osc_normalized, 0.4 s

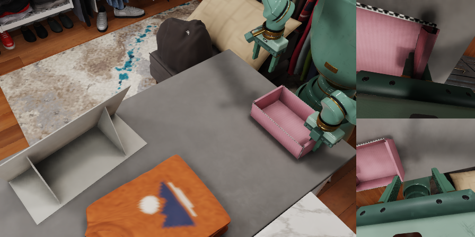R 482 -81 175, -1 -2 -100, 0 -100 2, 70. L 491 215 15, 1 0 -100, 1 100 0, 9. Base. Camera 1216 447 925, -36 -51 -78, -82 57 0

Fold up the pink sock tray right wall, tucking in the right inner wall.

[0.000, 0.000, 0.000, 0.000, 0.000, 0.000, -0.27, -0.002, 0.001, 0.019, -0.006, -0.002, -0.001, 0.58, 0.000, 0.000, 0.000]
